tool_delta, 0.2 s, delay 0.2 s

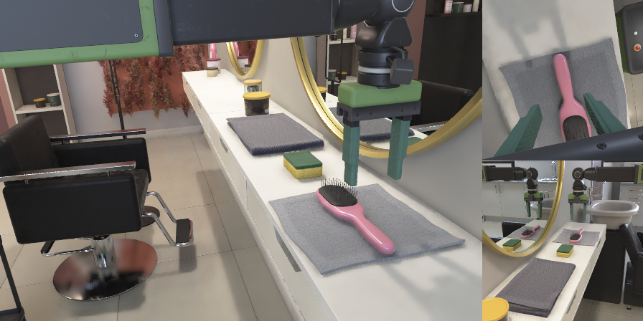R 197 251 571, 0 100 0, -97 0 -22, 65. Camera 358, -2 36 93, 100 5 0

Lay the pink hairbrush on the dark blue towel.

R500500543
